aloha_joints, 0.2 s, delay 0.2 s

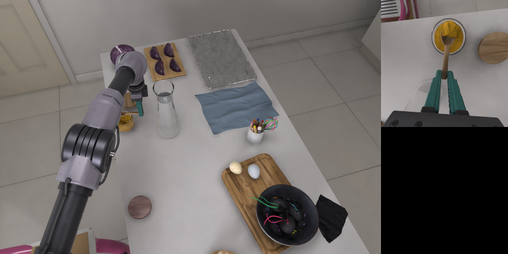R joints -60 69 13 39 -39 91 51, 561 611 89, -3 -6 -100, 17 98 -7, 12. Camera 568 -131 1013, 15 54 -82, 96 -27 0
[-1.054, 1.205, 0.220, 0.680, -0.687, 1.596, 0.898, 0.15]

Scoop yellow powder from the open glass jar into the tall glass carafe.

[-1.048, 1.192, 0.224, 0.700, -0.677, 1.584, 0.914, 0.08]
